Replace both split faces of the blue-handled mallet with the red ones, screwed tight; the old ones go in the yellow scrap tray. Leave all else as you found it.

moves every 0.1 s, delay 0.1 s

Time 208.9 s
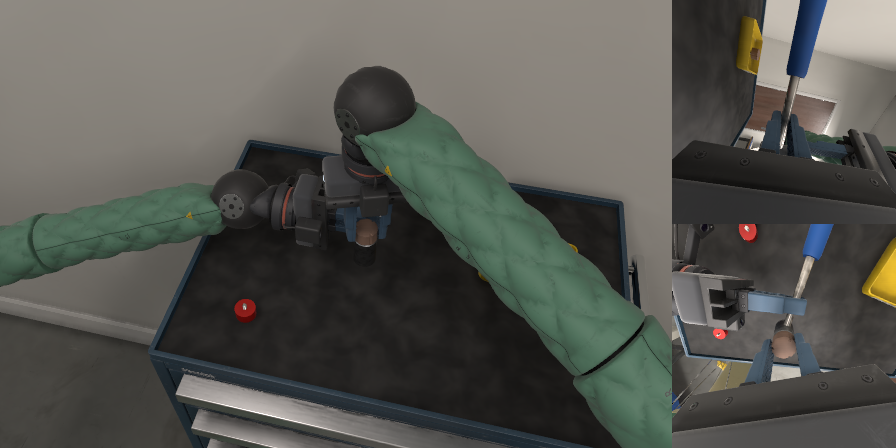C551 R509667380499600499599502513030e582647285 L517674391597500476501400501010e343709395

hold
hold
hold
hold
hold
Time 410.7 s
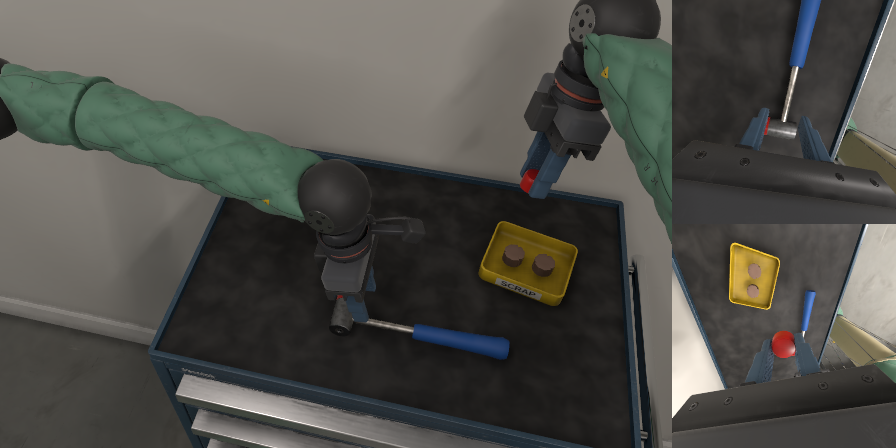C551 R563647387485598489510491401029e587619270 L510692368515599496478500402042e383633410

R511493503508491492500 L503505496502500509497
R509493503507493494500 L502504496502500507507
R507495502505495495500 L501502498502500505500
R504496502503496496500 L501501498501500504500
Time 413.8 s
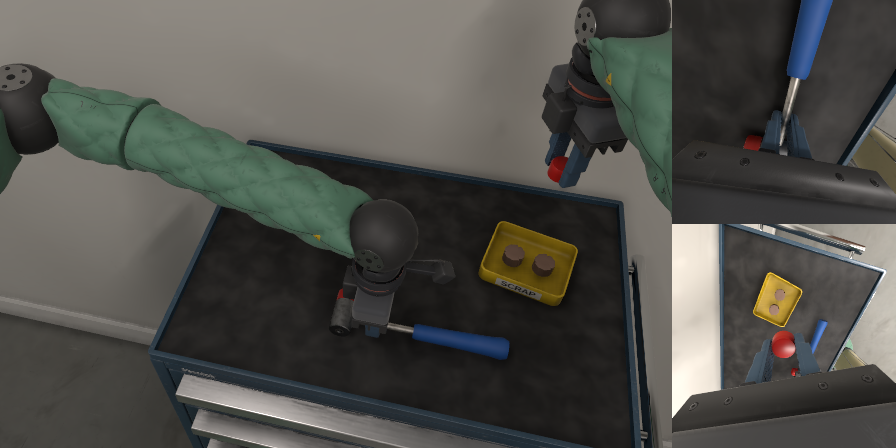C551 R569645389499600501524501403029e587619267 L513704367500600500478500402010e393635407

L501479500498498492500
L501480501497495490500
L501483503497492490500
L500487505496490489500
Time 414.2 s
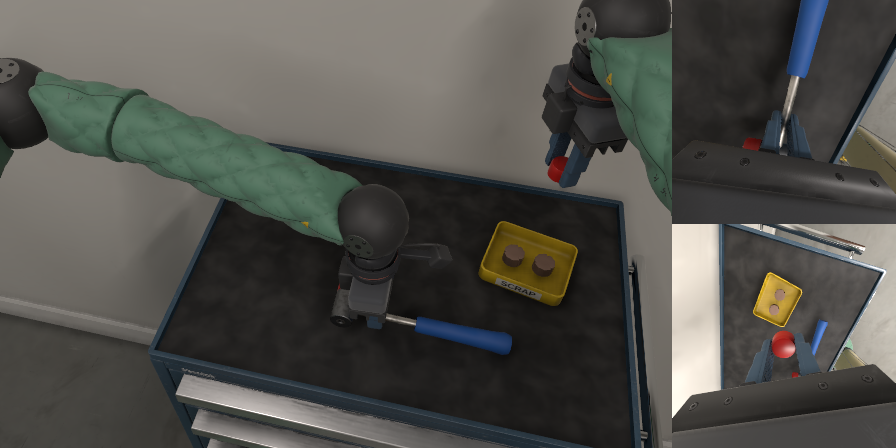C551 R569645389499600501524501403029e587619266 L514697367510599498483500401010e387634409

L501488505495489488500
L501488505494488488500
L501488505494488488500
L500487505494488488500
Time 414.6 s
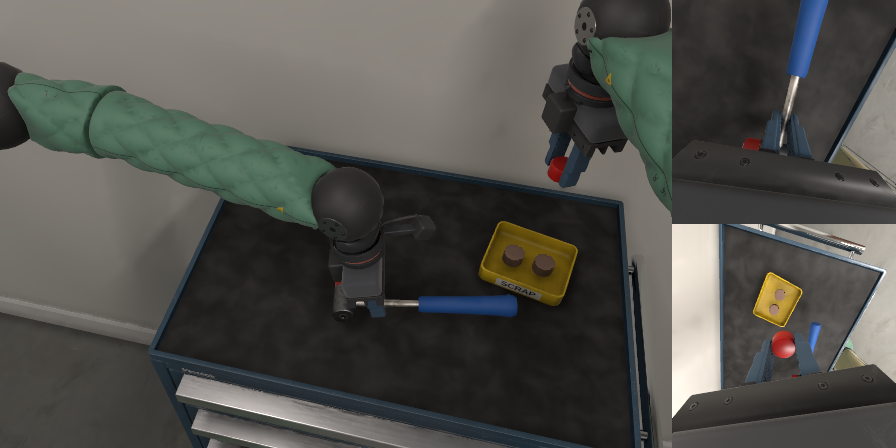C551 R569645389499600501524501403029e587619266 L515693370525597494499494400010e378639412

L500488505493489489500
L500488505492489489500
L500489506492489489500
L500489507492489488500
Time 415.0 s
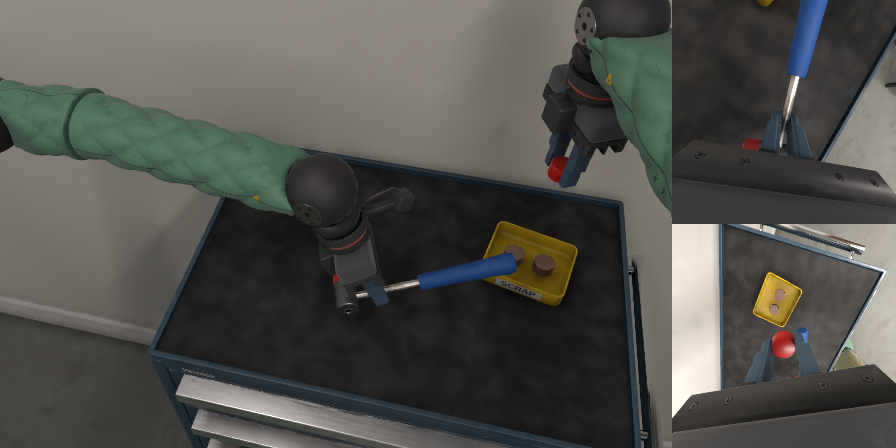C551 R569645389499600501524501403029e587619266 L515689372541591490514482403010e370645413

L501490506492489489500
L501490506491490489500e486520500
L501489505491490489500
L500490506490490489500
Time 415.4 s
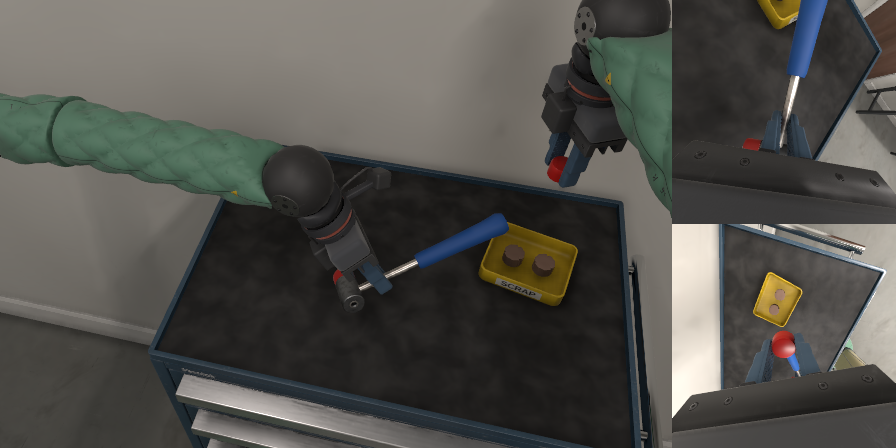C551 R569645389499600501524501403029e587618266 L516686375555582486525468409010e363651414

L500491505490490489500
L500490507489491489500
L500490506489491489500
L499490506489492489500
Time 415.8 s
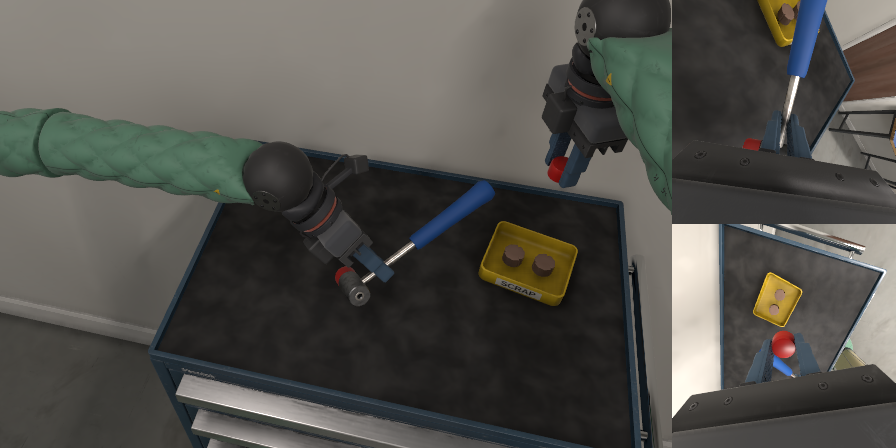C551 R569645389499600501524501403029e587618266 L517683378568571483532450419010e356661414

L499491505489492489500
L500491505488493490500
R498498499 L500491505488493490500
R494499499 L499492506488493490500
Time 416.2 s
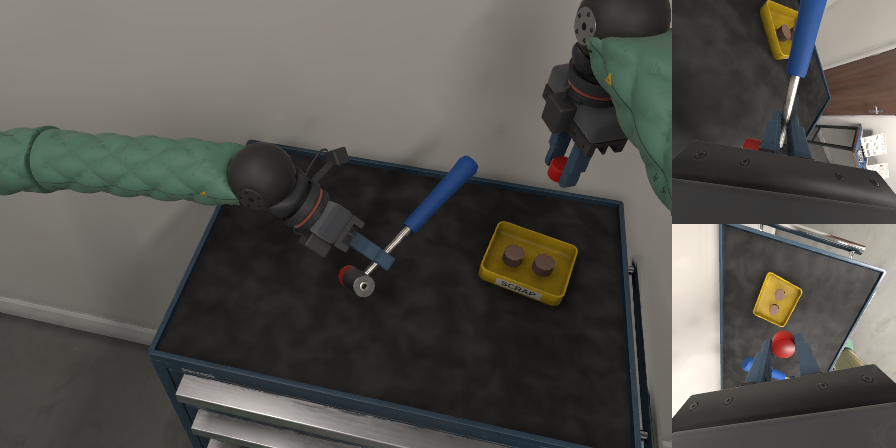C551 R569645389499600501524501403029e587618266 L517680380579558480533433433010e350671412

R489499498 L499493505488493489500e492527493
R483499497 L499493505487494489500
R479499496 L499492506487495490500
R474500496 L498492506487496490500
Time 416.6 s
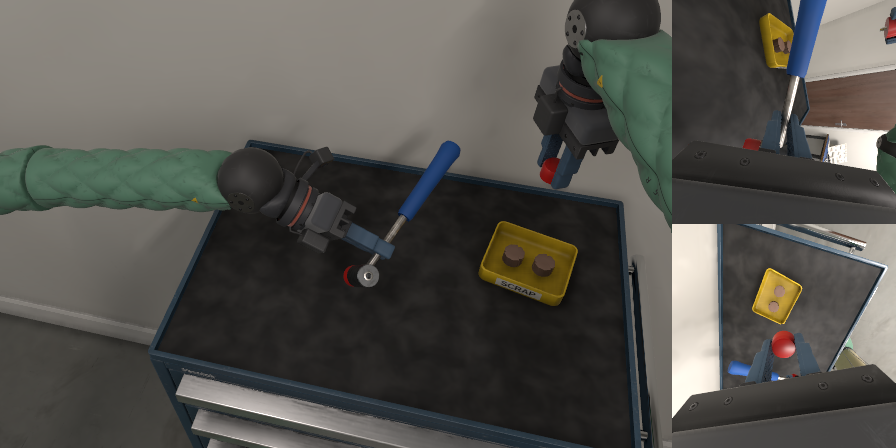C551 R565645388499600501524501403029e587619266 L517678383588543478528418451010e346681409

R470502495 L499493505487496490500
R463503494 L499494505486496490500
R458503492e497499511 L499492505486496490500
R454502491 L499493506486497490500
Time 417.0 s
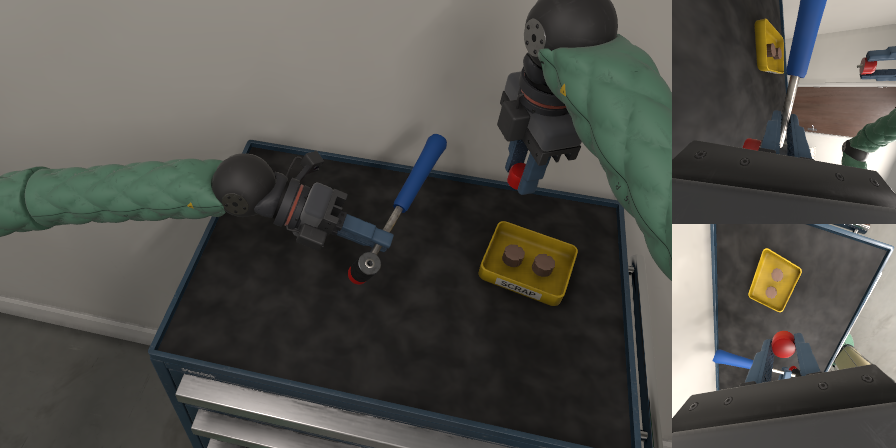C551 R552647387499600501524502403029e587619268 L518676386593527476520407470010e343692405

R455501491 L498493506487498490500
R457502492 L499494505488498491500
R458504492 L499495504489498492500
R457503492 L499496503491499493500
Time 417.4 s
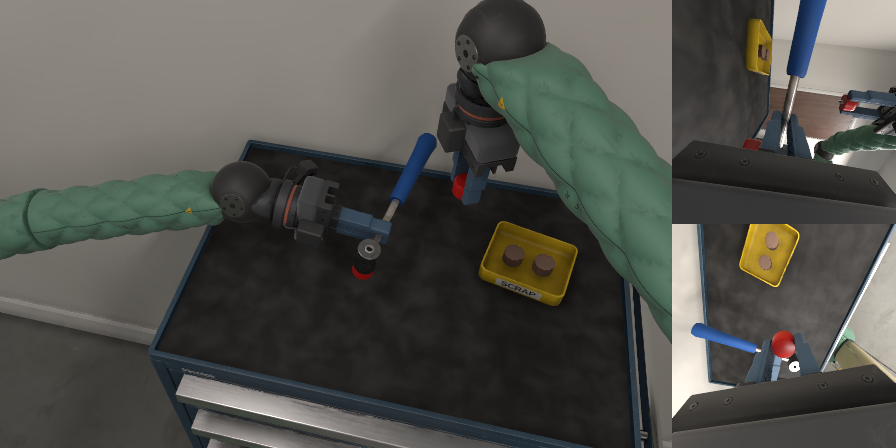C551 R534648384499600501524502403029e586618271 L518675389596511476509401490010e343701400

R457503493499500500500e494497519 L498495503493500494500
R459502494 L498496501495500496500
R466501496 L498496501497499497500
R471500496 L499497499499499497500
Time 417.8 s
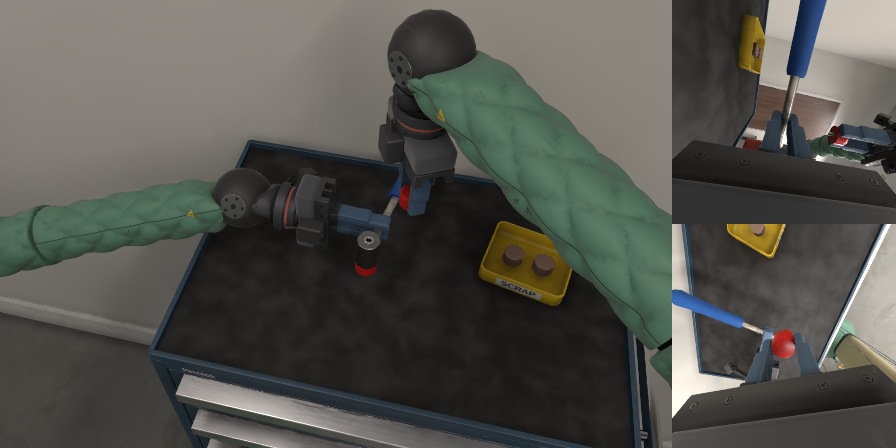C551 R518650382499600500524501403029e584617277 L517674391597502476503400501010e343707397

R476500495
R482500496 L499497498
R486499497
R492499498
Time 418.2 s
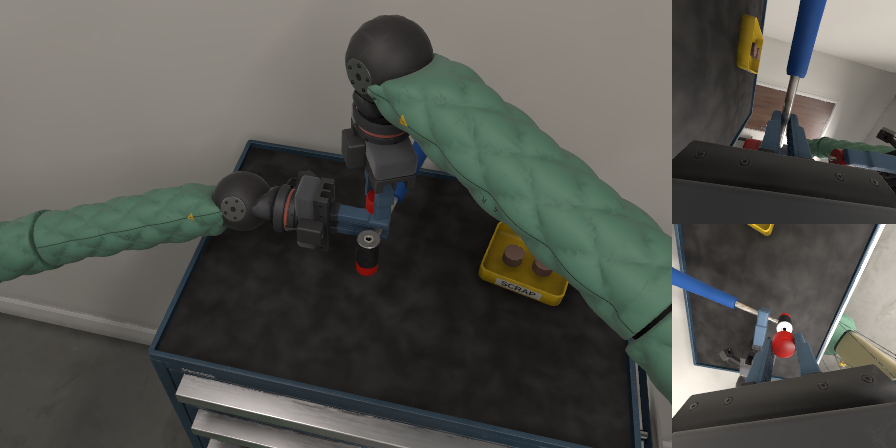C551 R510651380499600501524501403029e583616280 L517674391597500476501400502010e343708397

hold
hold
hold
hold
hold
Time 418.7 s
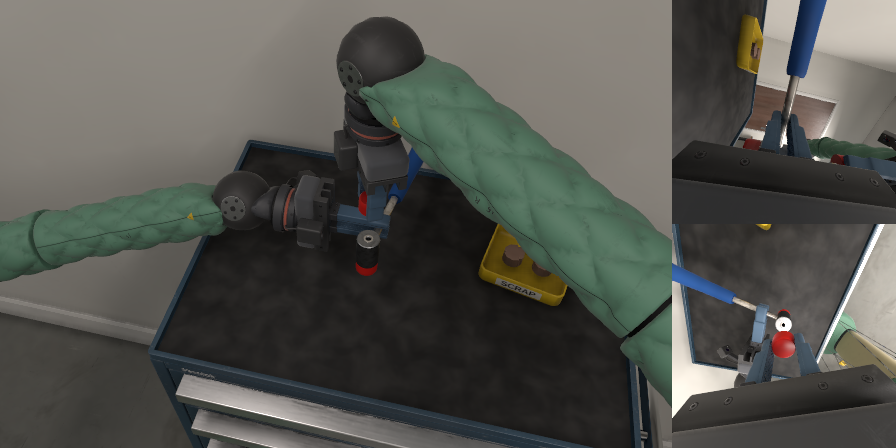C551 R509651380499600500524501403029e583617280 L517674391597501476501400502010e343708397

hold
L499496498
L499496497
R498498499
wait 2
R498502499
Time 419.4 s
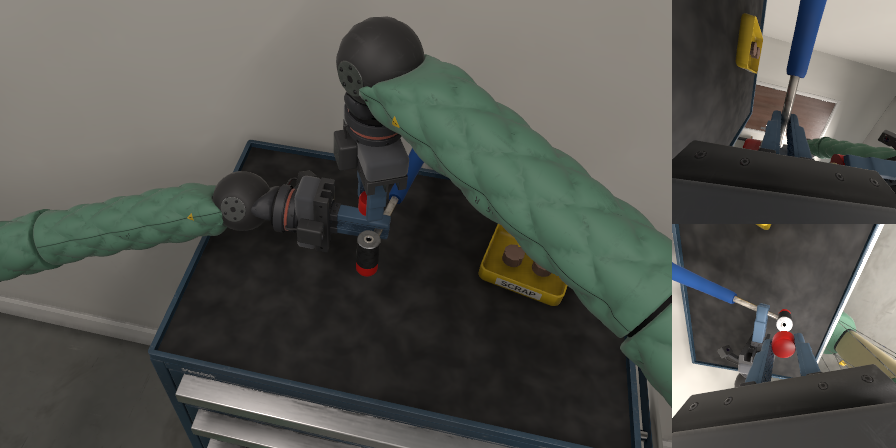C551 R509651380499600500524501403029e583617280 L517674390597501476501400502010e343707397

R498507499
R499513499
R498517499
R498519499e500508503
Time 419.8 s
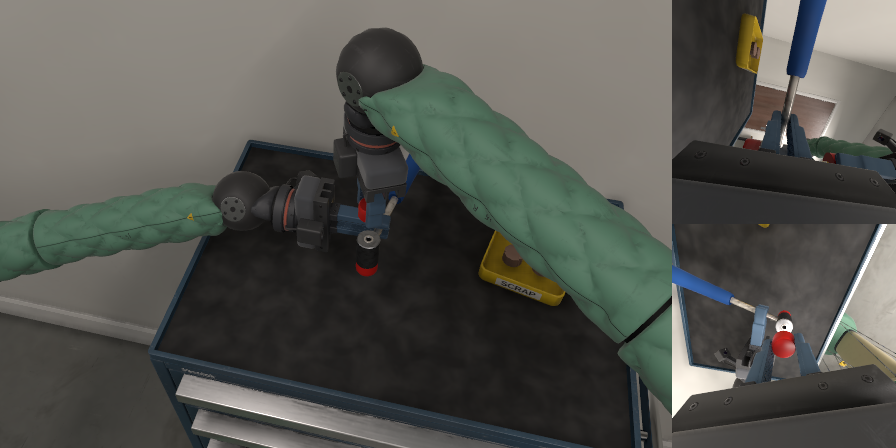C551 R509657380499600500524500403029e584619280 L517674390597501476501400502010e343707397

R497517499
R498513499
R498510499
hold
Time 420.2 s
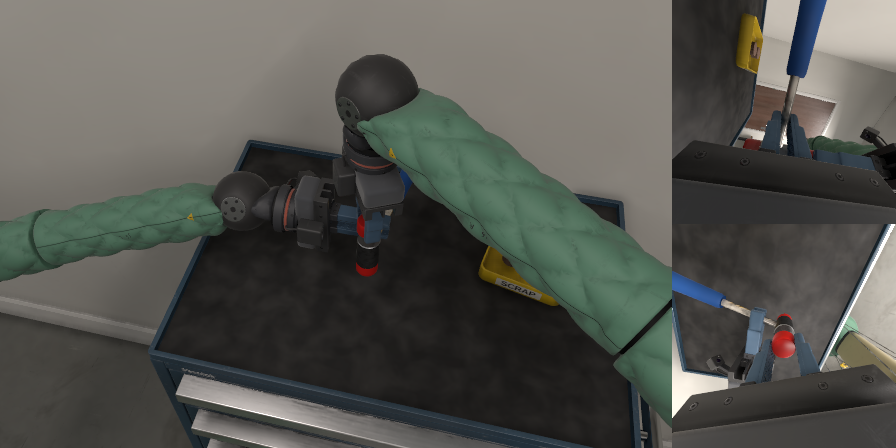C551 R508663380499600500524501403029e584621279 L517674390597501476501400502010e343707397

R498500499
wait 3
R499499499
hold
R499500499
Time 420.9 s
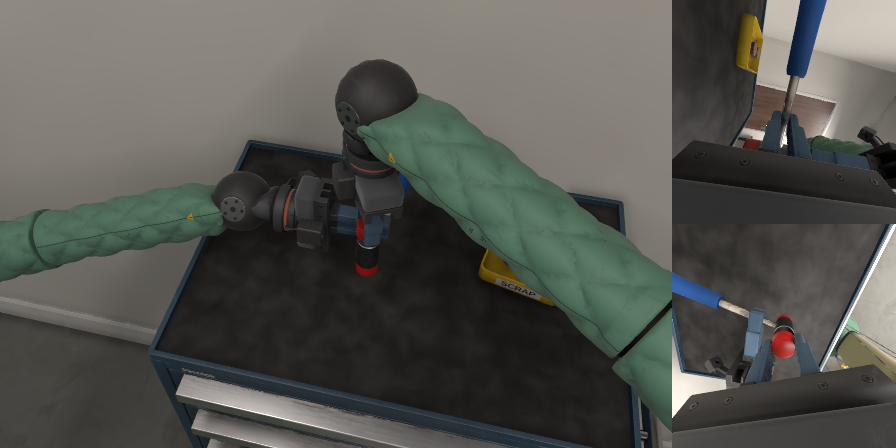C551 R508664380499600500524501403029e584621279 L517674390597501476501400502010e343707397

hold
R498500499
R498500499
R498501499
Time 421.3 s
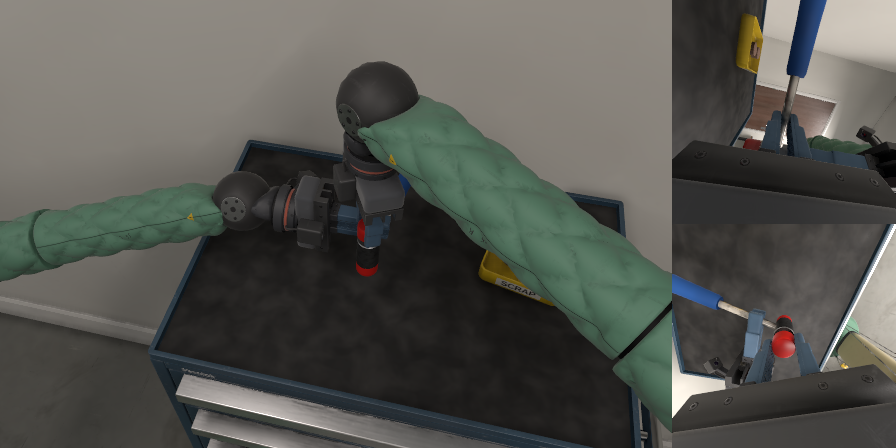C551 R508664380499600500524501403029e584622279 L517674390597501476501400502010e343707397

R499501499
R499501500
R498501500
R498501499
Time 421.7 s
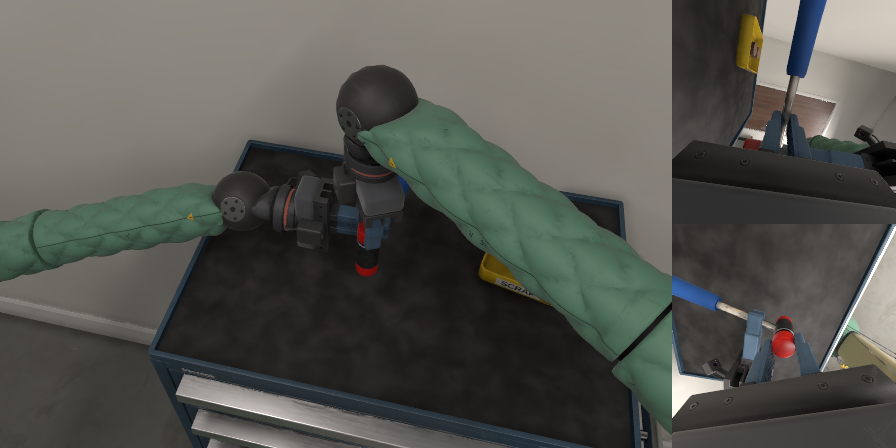C551 R509666380499600500524501403029e584622279 L517674390597501476501400502010e343707397

R498501499
R498501499
R498498499 L498497498
hold
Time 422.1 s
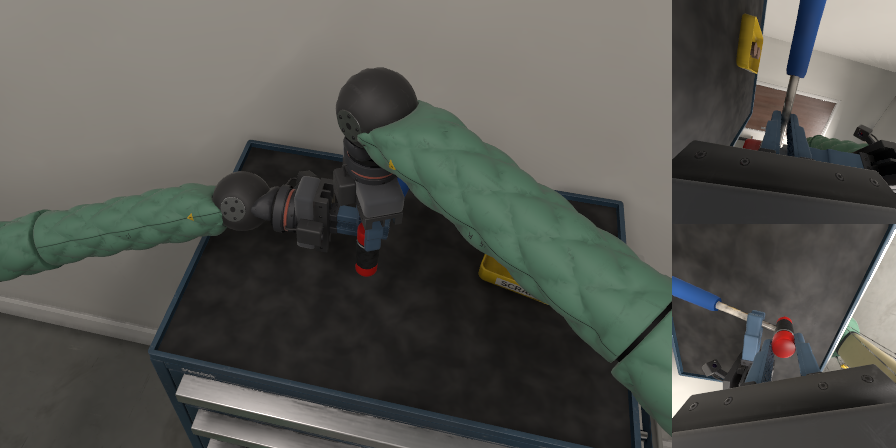C551 R509666380499600501524501403029e584622279 L517674390597501476501400501010e343708397

hold
L499497499
hold
hold
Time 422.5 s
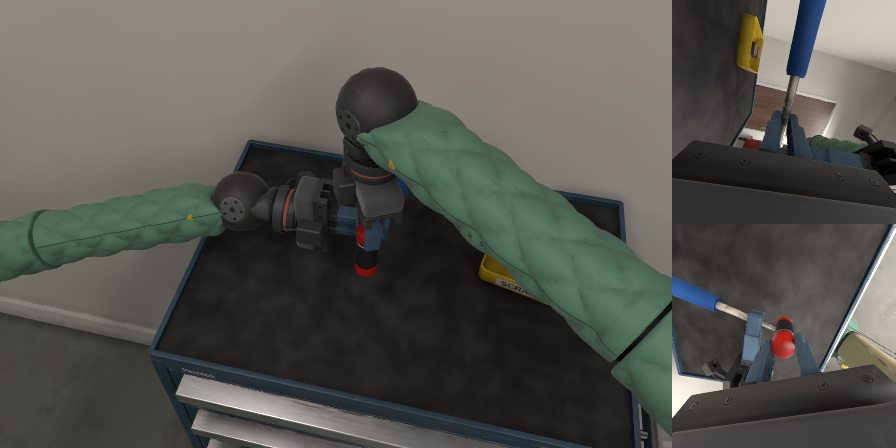C551 R508666380499600500524501403029e584622279 L517674390597501476501400502010e343708397

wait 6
R498499499
hold
R498500499500504500500
R498500499500509500500
R498500499500516500500
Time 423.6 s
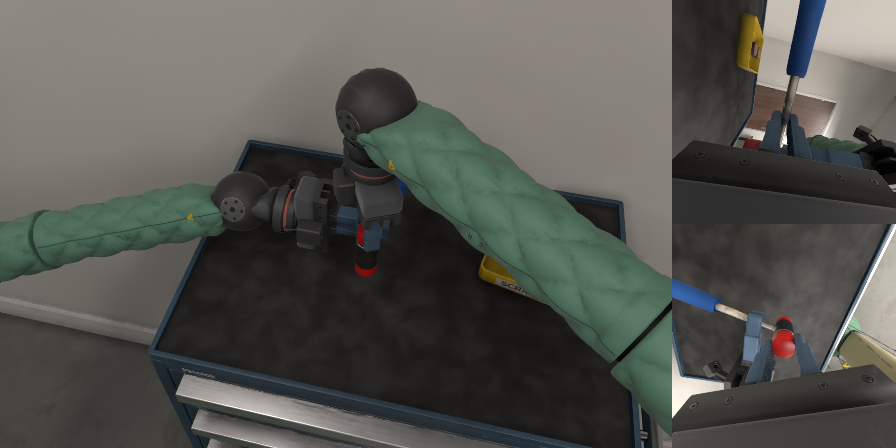C551 R508666380499600501518501402029e584623279 L517674390597501476501400501010e343708396

R498499499500522500500
R498500499500529500500
R498500499500534500500
R498500499500536500500
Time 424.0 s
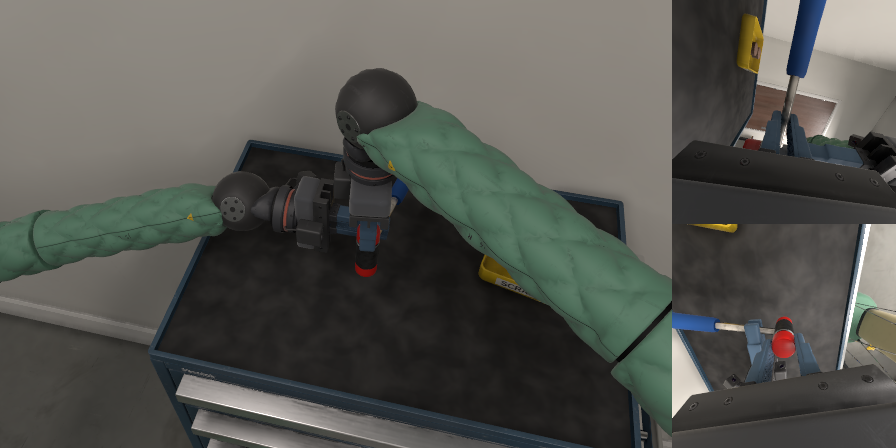C551 R508666381500600501480501402029e584622279 L517675390597501476501400501010e343708397

R498499499500537500500
R498499499500537500500
R498500499500537500500
R498500499500538500500
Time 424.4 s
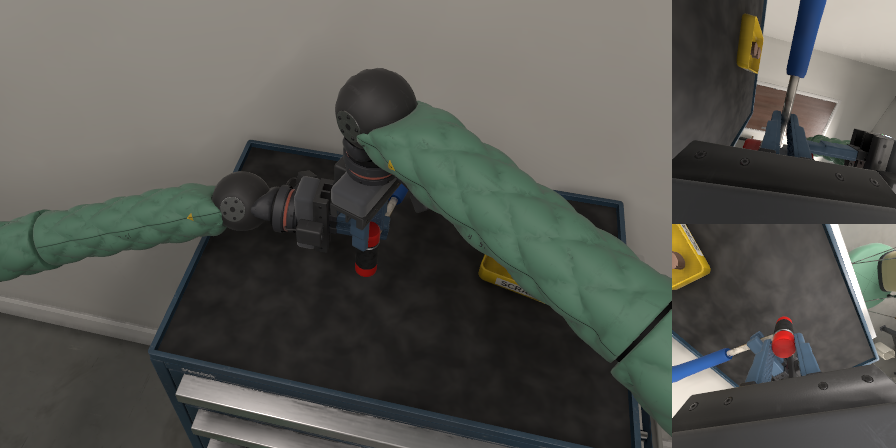C551 R509666381500600501434501425029e584622279 L517674390597501476501400501010e343708397

R498499499500538500500
R498499499500538500500
R498500499500537500500
R498500499500537500500
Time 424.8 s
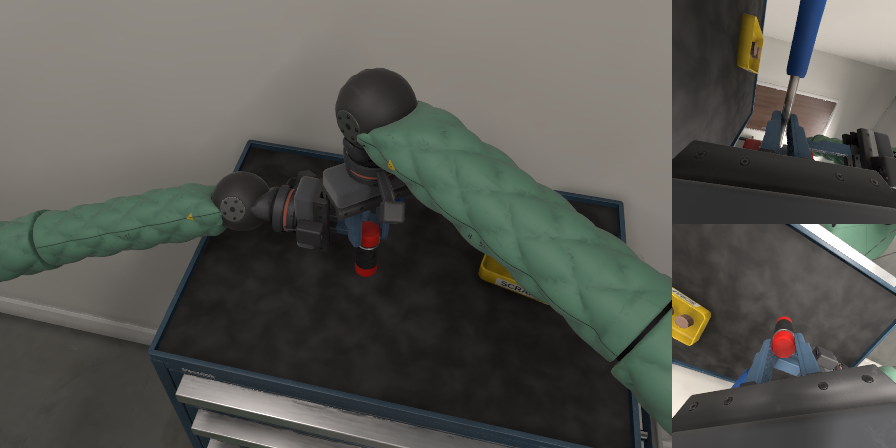C551 R510666382501600500405501468029e584622279 L517674390597501476501400501010e343708397

R498500499500537500500
R498499499500537500500
R498499499501537500500
R498500499501537500500
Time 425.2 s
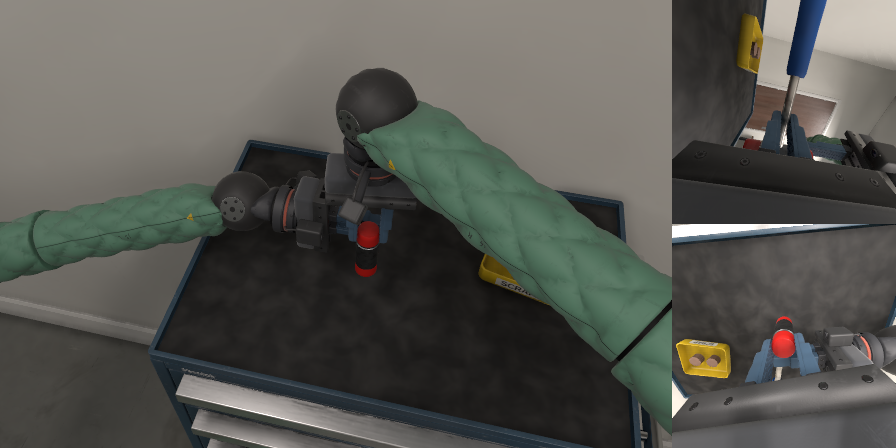C551 R510666382501600500402501519029e584622279 L517674390597501476501400501010e343708396

R498500499500538500500
R498499499500537500500
R498499499500536500500
R498500499501536500500
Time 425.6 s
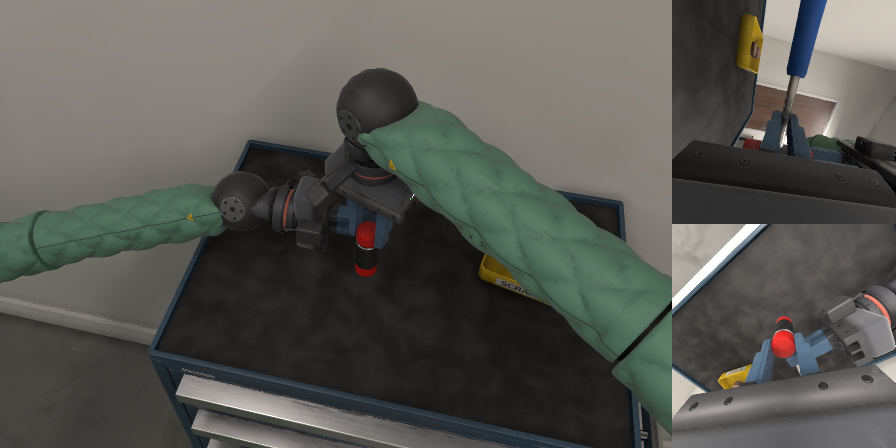C551 R511666381501600499424501566029e584622279 L517674390597500476501400501010e343708396

R497500499501538500500
R497500499500538500500
R498499500500537500500
R498500500500537500500
